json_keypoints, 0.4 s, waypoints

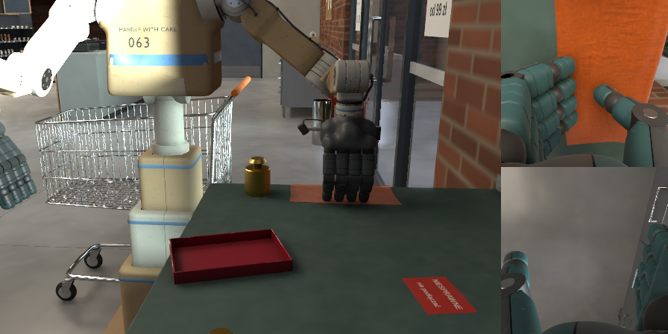R 662 -242 77, 0 0 -100, 0 100 0, 156, tips 0 -96 181, 43 93 184, 14 93 184, -14 93 184, -43 93 184. L 452 542 27, -4 -1 -100, -100 0 4, 23, tips 0 26 180, 43 -22 183, 14 -22 183, -14 -22 183, -43 -22 183. Camera 1566 423 401, -96 -9 -28, -9 100 -1
{"right": {"points": [662.2, -241.1, 197.1, 662.1, -329.7, 77.4, 662.0, -153.3, 76.8], "thumb": [0.0, -95.8, 180.6], "index": [42.7, 92.9, 183.7], "middle": [14.2, 92.9, 183.7], "ring": [-14.2, 92.9, 183.7], "little": [-42.7, 92.9, 183.7]}, "left": {"points": [456.8, 542.5, 147.4, 430.3, 541.7, 28.4, 473.4, 541.9, 26.6], "thumb": [0.0, 26.5, 180.5], "index": [42.7, -22.5, 182.8], "middle": [14.2, -22.5, 182.8], "ring": [-14.2, -22.5, 182.8], "little": [-42.7, -22.4, 182.8]}}

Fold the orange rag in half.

{"right": {"points": [661.9, -241.3, 197.0, 661.8, -329.7, 77.1, 661.7, -153.3, 76.8]}, "left": {"points": [520.2, 540.1, 145.1, 493.0, 539.1, 26.1, 537.4, 539.2, 24.2], "thumb": [0.0, 26.3, 180.8], "index": [42.7, -23.6, 183.3], "middle": [14.2, -23.6, 183.3], "ring": [-14.2, -23.6, 183.3], "little": [-42.7, -23.6, 183.3]}}
